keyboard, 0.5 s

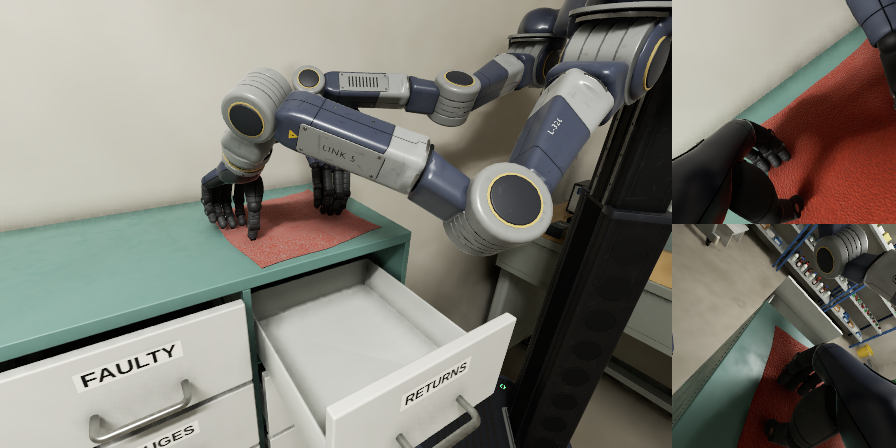R -8 250 637, -10 99 -7, 48 -2 -87, 42, tips 14 18 124, 21 75 125, 4 76 125, -12 76 122, -28 78 110. L -148 250 526, -1 100 1, 60 1 -80, 42, tips 14 -18 124, 21 -75 126, 4 -75 125, -12 -76 122, -28 -78 109. Camera 1285, 1 42 91, 100 -3 0

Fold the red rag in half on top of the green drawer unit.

R> r2 x13 thumb 0 7 0 index 0 -8 -1 middle 0 -9 0 ring 0 -9 0 little 0 -5 0 L> r1 x14 thumb 0 -6 0 index 0 10 0 middle 0 8 0 ring 0 9 0 little 0 8 0
